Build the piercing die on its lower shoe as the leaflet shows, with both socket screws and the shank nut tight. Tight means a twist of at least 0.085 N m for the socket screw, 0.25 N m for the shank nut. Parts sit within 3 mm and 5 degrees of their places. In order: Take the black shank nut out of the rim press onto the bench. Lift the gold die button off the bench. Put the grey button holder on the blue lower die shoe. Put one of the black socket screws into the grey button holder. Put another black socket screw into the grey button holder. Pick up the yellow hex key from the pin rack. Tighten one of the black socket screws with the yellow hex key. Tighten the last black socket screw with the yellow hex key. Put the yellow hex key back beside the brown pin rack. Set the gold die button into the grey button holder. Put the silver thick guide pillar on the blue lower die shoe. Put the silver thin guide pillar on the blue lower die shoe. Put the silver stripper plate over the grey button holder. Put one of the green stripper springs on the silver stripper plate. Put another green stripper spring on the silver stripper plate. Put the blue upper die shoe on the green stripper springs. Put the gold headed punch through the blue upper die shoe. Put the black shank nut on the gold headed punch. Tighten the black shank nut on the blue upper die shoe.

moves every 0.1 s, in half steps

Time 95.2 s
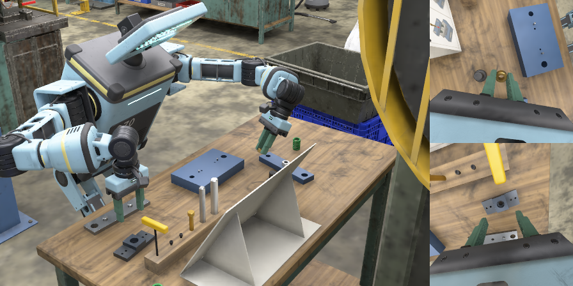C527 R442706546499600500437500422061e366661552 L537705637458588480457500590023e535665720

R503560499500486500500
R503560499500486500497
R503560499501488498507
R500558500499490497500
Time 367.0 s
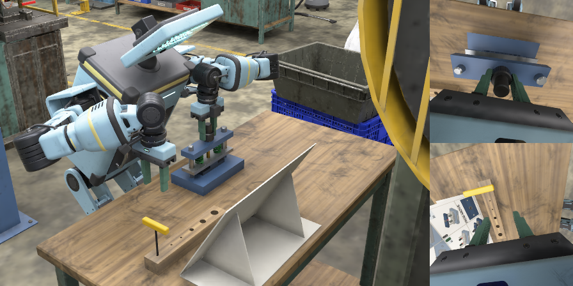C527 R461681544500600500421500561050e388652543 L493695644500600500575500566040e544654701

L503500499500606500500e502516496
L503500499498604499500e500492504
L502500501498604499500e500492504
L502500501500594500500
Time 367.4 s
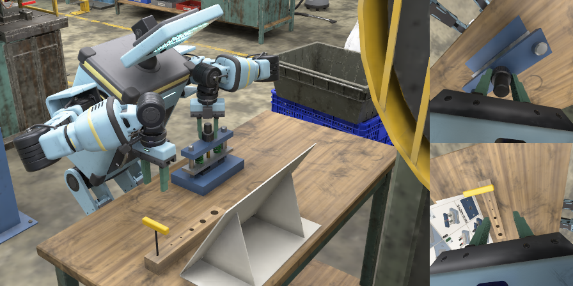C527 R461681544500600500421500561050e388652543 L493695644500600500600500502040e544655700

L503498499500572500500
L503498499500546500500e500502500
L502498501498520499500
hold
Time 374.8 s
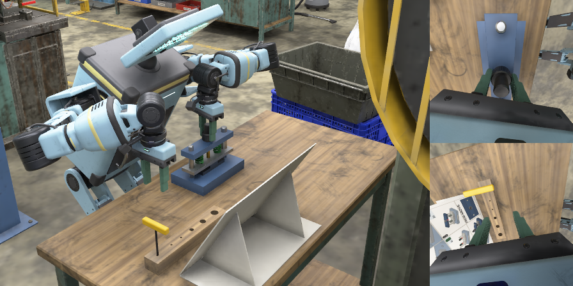C527 R461681544500600500421500561050e388651543 L493695644500600500446500584040e543645703

L502500501499606497500
L502500501500606500500e504522495
L503500499498606499500
L503500499498606499500
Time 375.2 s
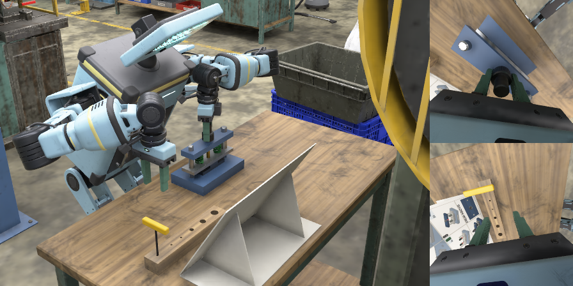C527 R461681544500600500421500561050e388651543 L493695644500600500523500597040e544650702

L503500499498604499500e503520497
L503500499498606499500
L503500499498606499500
L503500499498606499500e502518496
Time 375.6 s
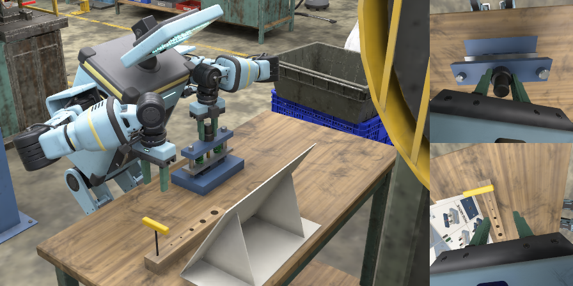C527 R461681544500600500421500561050e388652543 L493695644500600500587500550040e544655700

L503500499498606499500
L503500499498606499500e501500503
L503498499498608499500e501488507
L501498498498600499500
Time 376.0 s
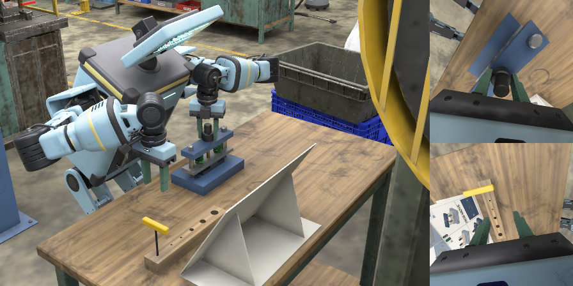C527 R461681544500600500421500561050e388652543 L493696645500600500596500472040e544656700

L501498498500560500500
L501498498500522500500
hold
hold
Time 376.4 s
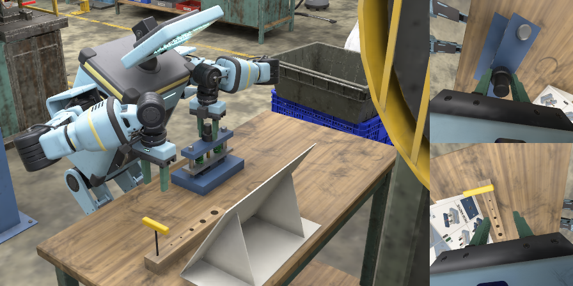C527 R461681544500600500421500561050e388652543 L493696645500600500589500455040e544657700

L501498498500498500514
L501500498500498500512
hold
hold
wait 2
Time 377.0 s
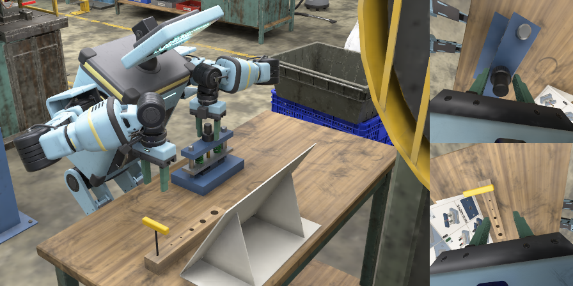C527 R461681544500600500421500561050e388652543 L493695644500600500590500456052e544657699

L500500500500496500500e502494505
L500500500500474500500
L500500500500446500500
L500500500498420499500
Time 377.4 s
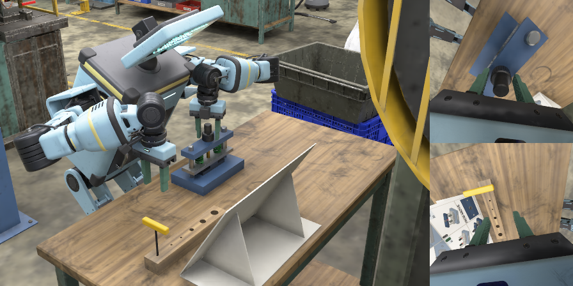C527 R461681544500600500421500561050e388652543 L493696644500600500597500475052e544656700

L500500500498402499500e499476508
L500500500499396502500
L500500500499396502500
L500502500500396500500e498478506
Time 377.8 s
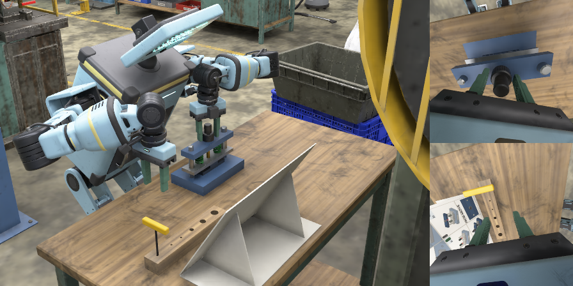C527 R461681544500600500421500561050e388651543 L493696644500600499587501549052e544652702

L500500500500394500500
L500500500500394500500
L500500500500396500500e497476507
L500500500499396502500
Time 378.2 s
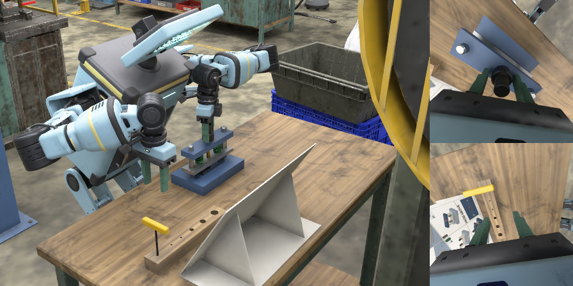C527 R461681544500600500421500561050e388652543 L493696644501600499524501597052e543646703

L499498502499396502500e493474506
L500498500500394500500
L500500500500394500500e493474506
L500502500501394503500
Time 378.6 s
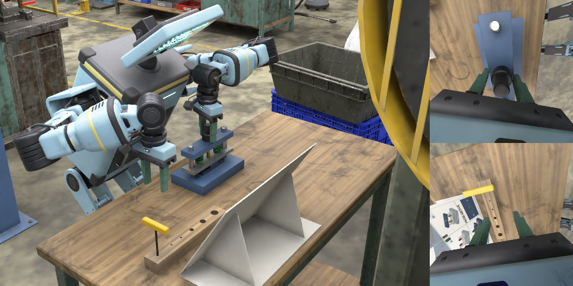C527 R461681544499600500421500561050e388652543 L493696644500600500438501578052e542641704

L500500500499396502500e491472505
L500498500500396500500
L500500500500394500500
L500502500500394500500e487472505
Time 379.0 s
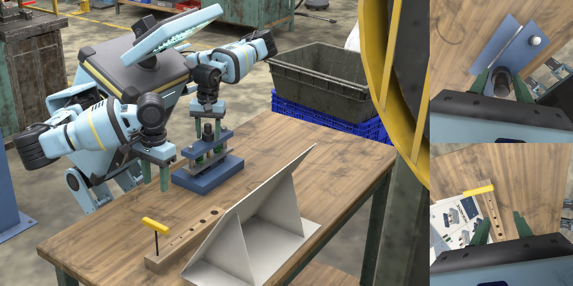C527 R461681544500600500421500561050e388651543 L493696644500600500400500510052e540635705

L500498500500396500500
L500498500499394502500e487468505
L500498500499396502500
L499502502499396502500e483468504
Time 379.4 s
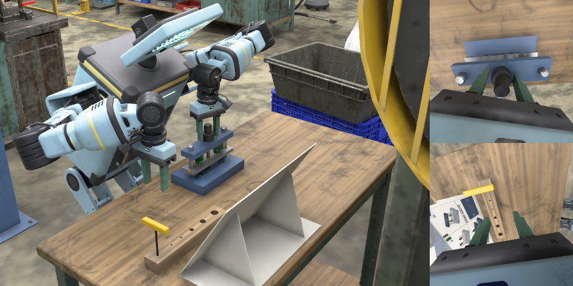C527 R461681544500600500421500561050e388651543 L493696645500600500424500435052e537628706

L500502500500394500500
L500498500500394500500
L500498500500394500500e476464505
L500500500499396502500
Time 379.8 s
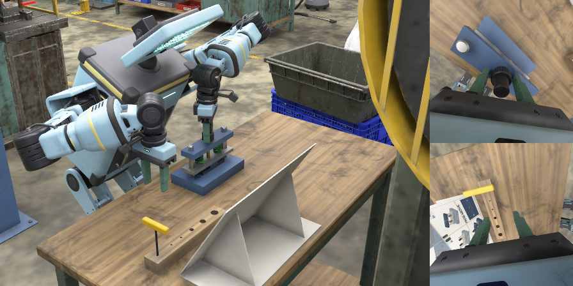C527 R461681544500600500421500561050e388652543 L493696645500600500495500400052e533621707

L500500500499398502500
L500500500500418500500e491488501
L500500500500440500500
L500500500500468500500
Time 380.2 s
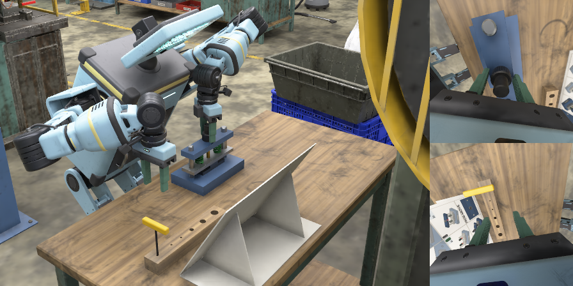C527 R461681544500600500421500561050e388652543 L493696644500600500546500411052e530617708

hold
hold
L500500500500502500460
L500500500500500500460
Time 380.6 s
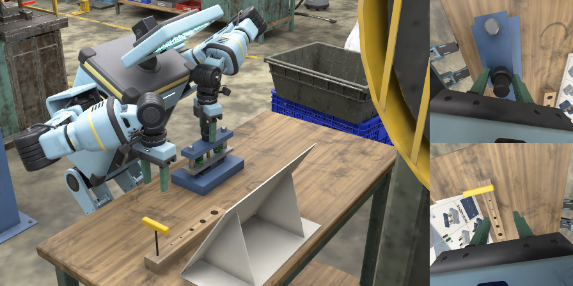C527 R461681544500600500421500561050e388652543 L493696645500600500550500413042e530616708

L500500500500500500460
L501500498500500500490
L501500498500500500490
L500500500500500500490
L501502498500504500500
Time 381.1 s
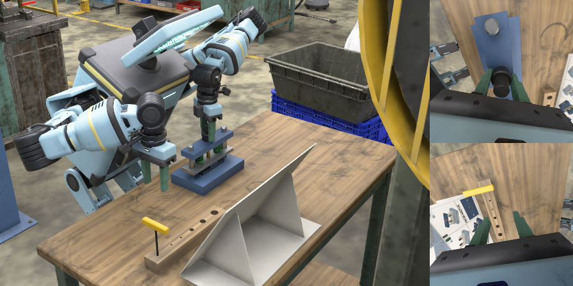C527 R461681544500600500421500561050e388652543 L493696645500600500549500413040e530617708

L501502498500526500500
L500502500500552500500e523530496
L500502500500578500500e537554494
L500502500500594500500
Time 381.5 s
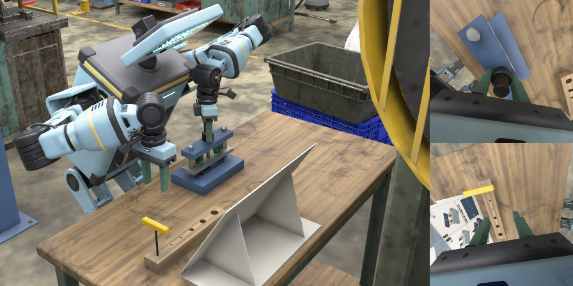C527 R461681544500600500421500561050e388651543 L493696645500600500515500401040e534623707

L500502500500600500500
L500502500500602500500
L500500500500602500500e514530497
L500500500500598500500
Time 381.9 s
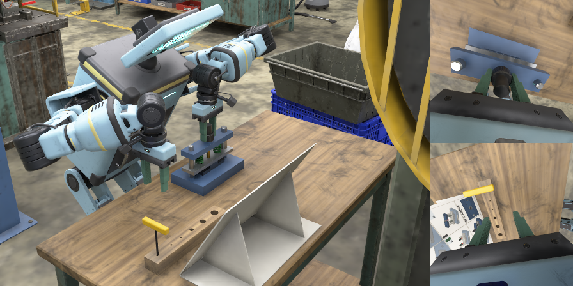C527 R461681544500600500421500561050e388652543 L493696644500600500442500418040e539631706

L500500500500580500500
L500500500500558500500
L500500500500532500500
hold
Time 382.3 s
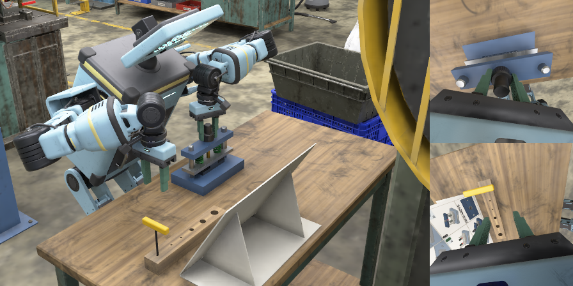C527 R461681544500600500421500561050e388652543 L493696644500600500412500452040e540635705

hold
L500500500500544500500e503506499
L500500500500590500500
L502500501500606500500
